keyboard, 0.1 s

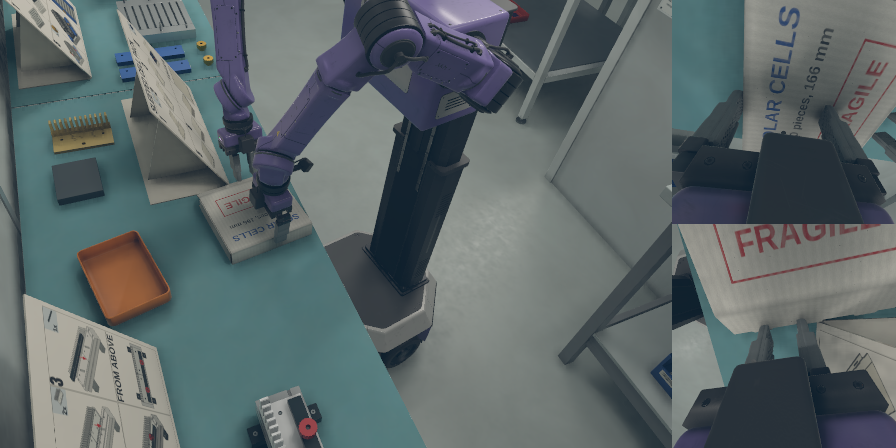R -134 938 972, 11 98 -18, -86 0 -51, 31. L -61 923 809, -5 100 8, -51 -10 85, 94. Base. Camera 1820, 7 75 66, 100 -10 0

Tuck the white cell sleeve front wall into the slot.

R> f1 s1 L> x1
